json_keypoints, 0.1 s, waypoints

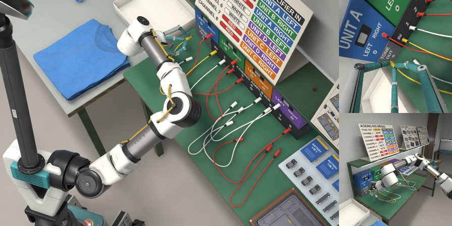R 783 -298 81, 63 -44 -64, -53 36 -76, 13, tips 0 -25 200, 7 0 197, -7 0 197. Base. Camera -341 -785 1829, 41 22 -89, 33 -94 -9
{"arm": {"points": [707.5, -245.1, 158.8, 791.3, -303.8, 94.0, 773.8, -291.8, 68.9], "thumb": [0.0, -24.6, 199.7], "index": [6.7, 0.2, 197.4], "middle": [-7.2, 0.1, 197.4]}, "base": [0.0, 0.0, 0.000]}

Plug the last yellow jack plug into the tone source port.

{"arm": {"points": [714.2, -262.3, 119.0, 802.1, -316.5, 55.2, 782.3, -304.2, 27.7], "index": [-9.8, -2.1, 191.0], "middle": [9.4, -2.3, 191.1]}, "base": [0.0, 0.4, 0.000]}
